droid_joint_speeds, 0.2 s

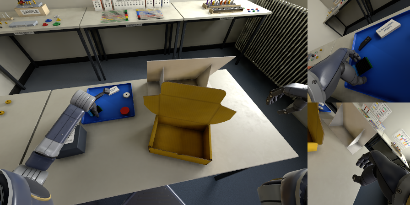R joints 102 88 -83 89 115 -64 -43, 410 -477 1051, 8 4 -100, 90 42 9, 32, tips 15 23 124, 21 70 125, 4 70 125, -12 71 122, -27 73 109. L joints 62 42 -78 95 9 -84 61, 516 330 868, 0 0 -100, -77 -64 0, 61, tips 15 -9 125, 24 -85 125, 6 -85 125, -10 -41 66, -21 -39 60. Torso joints 605. Base. Head 0 52. Camera 108 -1 1460, 62 0 -78, 0 -100 0

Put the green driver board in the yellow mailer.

[0.00, 0.00, 0.00, 0.00, 0.00, 0.00, 0.00, 0.67, 0.000, 0.000, 0.000, 0.000, 0.000, 0.000, 0.000, 0.000, 0.000, 0.000, 0.000, 0.000, 0.000, 0.000, 0.000, 0.03, -0.02, -0.02, 0.01, -0.01, 0.02, -0.01, 0.36, 0.000, 0.000, 0.000, 0.000, 0.000, 0.000, 0.000, 0.000, 0.000, 0.000, 0.000, 0.000, 0.000, 0.000, 0.000, 0.000, 0.000, 0.000, 0.00, 0.00, 0.00]
